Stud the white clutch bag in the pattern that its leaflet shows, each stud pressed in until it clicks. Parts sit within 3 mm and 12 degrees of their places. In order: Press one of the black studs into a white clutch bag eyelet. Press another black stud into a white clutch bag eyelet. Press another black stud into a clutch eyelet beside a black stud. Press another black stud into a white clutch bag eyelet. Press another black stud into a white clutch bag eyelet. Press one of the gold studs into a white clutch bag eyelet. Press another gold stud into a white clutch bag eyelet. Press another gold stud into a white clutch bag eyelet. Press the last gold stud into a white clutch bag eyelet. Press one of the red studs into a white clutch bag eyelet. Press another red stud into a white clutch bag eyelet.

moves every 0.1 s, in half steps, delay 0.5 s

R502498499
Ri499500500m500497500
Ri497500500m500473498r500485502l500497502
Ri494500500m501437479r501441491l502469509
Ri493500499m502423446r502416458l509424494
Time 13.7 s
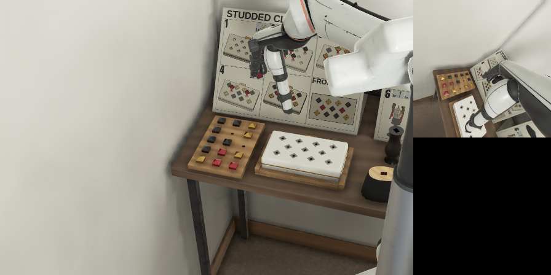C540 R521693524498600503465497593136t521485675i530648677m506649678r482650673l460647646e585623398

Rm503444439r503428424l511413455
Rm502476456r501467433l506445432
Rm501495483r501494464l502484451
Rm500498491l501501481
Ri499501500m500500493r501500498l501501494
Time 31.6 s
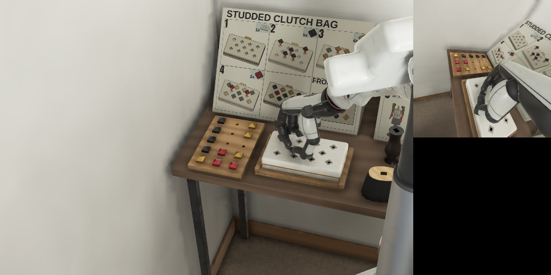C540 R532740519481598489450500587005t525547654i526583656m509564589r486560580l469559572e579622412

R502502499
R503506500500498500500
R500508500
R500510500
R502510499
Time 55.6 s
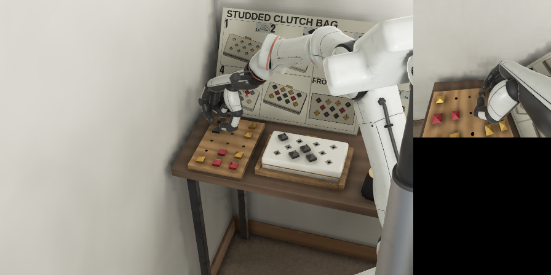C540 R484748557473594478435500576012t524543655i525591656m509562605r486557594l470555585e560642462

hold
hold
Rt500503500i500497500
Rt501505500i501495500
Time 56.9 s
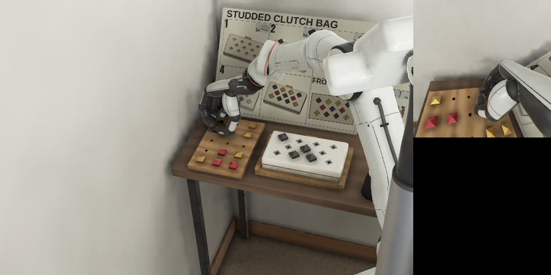C540 R483753559473594478436500577006t524546655i525584657m509562605r486557594l470555585e559644464

Rt500504499i501496499m500500499r499501499l500500499
Rt500506498i501494498m500500495r500500496l501501496
Rr500500496
Rm500500496r500500496l501501496
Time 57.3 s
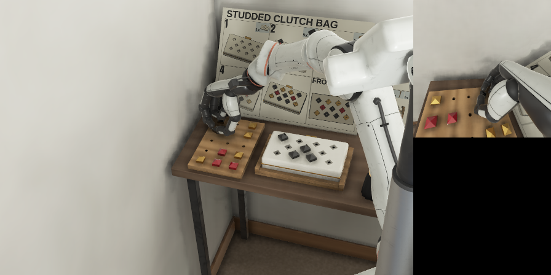C540 R483753559473594478436500577004t525548654i526583656m509562601r486557590l470556581e559644464

Ri501494497m500500496r500500496
Rm500500496r500501496l500501497
R500494500m500500496r500501496l500501497
R500488500m500500496r500501496l500501497
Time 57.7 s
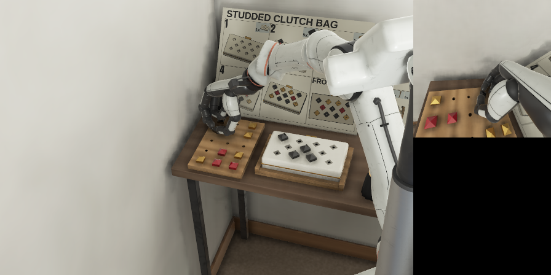C540 R483753559473594478436500577003t525548655i526583657m509562600r486557589l470557580e559644464

R502480499500502500500m500500496r499501496l500501497
R503472498500504500500t501507497m500501496l500501497
R511458494500506500500r499502498
R521446488500508500500
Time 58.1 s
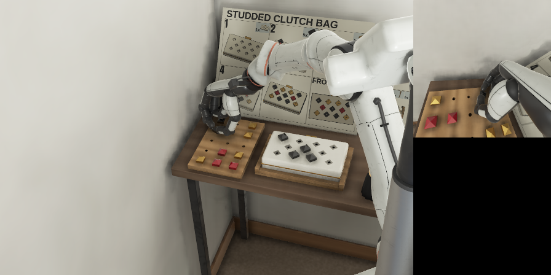C540 R483753559473594478436500577003t525548655i526583656m509562595r486558584l470558576e559644464

R547438476500510500500
R573442463499510498500m500501499r500502499
R591464457499510498500
R598490454497510500500
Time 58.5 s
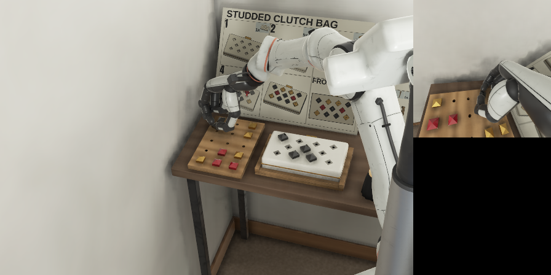C540 R484747559472594478438500578004t525548655i526583656m509563590r486559581l469559573e561641461

R604502452497510500500
R604500452499510498500
R604498452499510498500
R606498450497508500500
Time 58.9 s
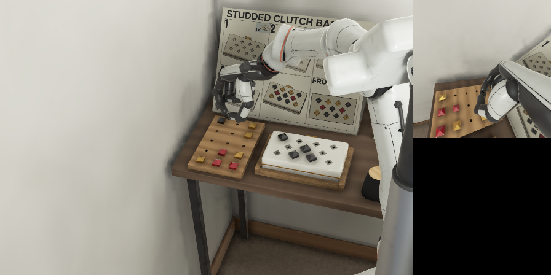C540 R497736553471594482445499583004t525548655i526583656m509564589r486561580l469559572e568632448

R605498453496508498500
R604500454498510497500
R601502451498510497500
R600504450498508497500
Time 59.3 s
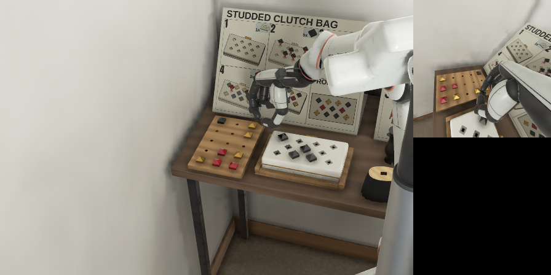C540 R520736543468594484452498588004t525548655i526583656m509564589r486561580l469559572e576626435

R586508461498508497500
R567510473497508500500
R542514482496508498500
R524518489498506497500
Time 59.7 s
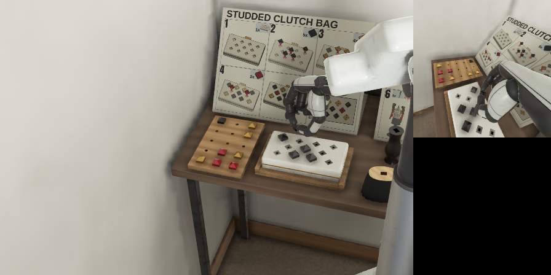C540 R539736534467593487459498591004t525548655i526583656m509564589r486561580l469559572e579624426

R509516495
R504510499
R500504500
R500502500
